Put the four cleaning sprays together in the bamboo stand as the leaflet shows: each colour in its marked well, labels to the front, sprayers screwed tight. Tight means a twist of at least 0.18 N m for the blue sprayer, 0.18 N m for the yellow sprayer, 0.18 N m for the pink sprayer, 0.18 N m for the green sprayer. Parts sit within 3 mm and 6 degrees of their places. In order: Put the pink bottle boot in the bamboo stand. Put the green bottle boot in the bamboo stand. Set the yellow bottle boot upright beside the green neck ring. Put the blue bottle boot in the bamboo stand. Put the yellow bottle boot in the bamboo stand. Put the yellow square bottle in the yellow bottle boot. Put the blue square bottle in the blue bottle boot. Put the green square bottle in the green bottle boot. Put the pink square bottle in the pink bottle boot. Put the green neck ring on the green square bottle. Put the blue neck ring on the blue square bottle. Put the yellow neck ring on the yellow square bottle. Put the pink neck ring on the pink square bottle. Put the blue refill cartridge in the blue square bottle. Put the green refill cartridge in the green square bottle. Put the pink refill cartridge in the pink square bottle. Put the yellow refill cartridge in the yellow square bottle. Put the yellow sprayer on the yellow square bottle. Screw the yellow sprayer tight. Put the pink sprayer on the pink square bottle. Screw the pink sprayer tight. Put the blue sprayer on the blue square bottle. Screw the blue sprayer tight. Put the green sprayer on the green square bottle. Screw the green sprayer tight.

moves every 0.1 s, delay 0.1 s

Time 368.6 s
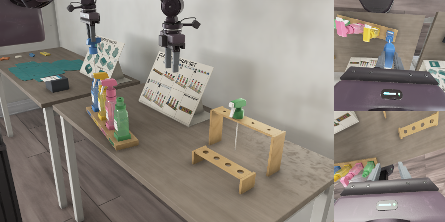C523 R506584534499600500541500409050e478494469 L413581637501600500441501581023e343486650

L499543499500498499500e512524505
L498541499500498499500e508527506
L498533500e508523504
L498524500e508519502
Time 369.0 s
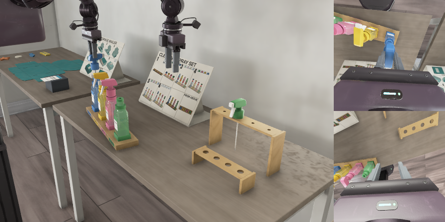C523 R506584534499600500541500409050e478494469 L413600637501600500438501579023e347496653

L499514499e503514502
L498506499e502511501
L498502500
hold
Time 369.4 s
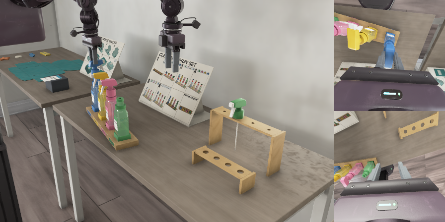C523 R506584534499600500541500409050e478494469 L413606637501600500438501579023e348502654

hold
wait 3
L500499499
hold
hold
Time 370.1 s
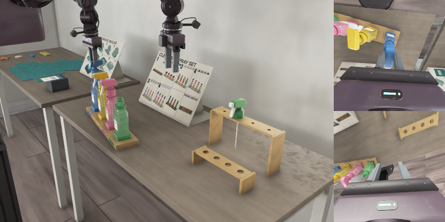C523 R506584534499600500541500409050e478494469 L413606637501600500439501579023e348502654

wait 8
L498501500
L498503500
L499505500
L499506500
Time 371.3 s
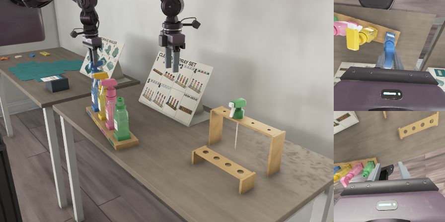C523 R506584534499600500541500409050e478494469 L413607637501600500438501579023e348503654

L498506499
L498506499
L499505500
L499503500
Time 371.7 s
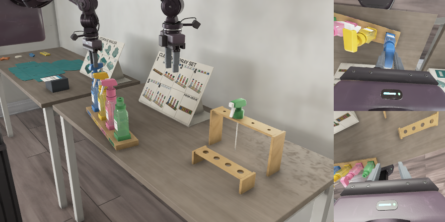C523 R506584534499600500541500409050e478494469 L413610637501600500439501579023e349505654

L499502500e502506500
hold
L498500500
hold
